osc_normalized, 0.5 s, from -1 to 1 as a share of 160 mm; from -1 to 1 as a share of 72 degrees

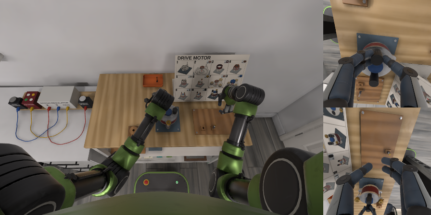R 477 -313 1042, 0 0 -100, -98 -22 0, 20, tips 0 -19 145, 12 18 146, -12 18 147. L 488 0 990, -1 1 -100, 100 3 -1, 18, tips 0 19 146, 12 -16 147, -12 -15 147. Base. Head 0 62. Camera 97 -1 1755, 47 0 -88, 0 -100 0

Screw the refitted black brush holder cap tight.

[0.000, 0.000, 0.000, 0.000, 0.000, 0.000, 0.68, 0.000, 0.000, 0.000, 0.000, 0.000, 0.000, 0.000, 0.000, 0.000, 0.000, 0.000, 0.000, 0.000, 0.000, 0.000, 0.57, 0.000, 0.092, 0.024, 0.000, -0.078, 0.018, 0.000, -0.070, 0.014, 0.000, 0.000, 0.000, 0.000, 0.000]
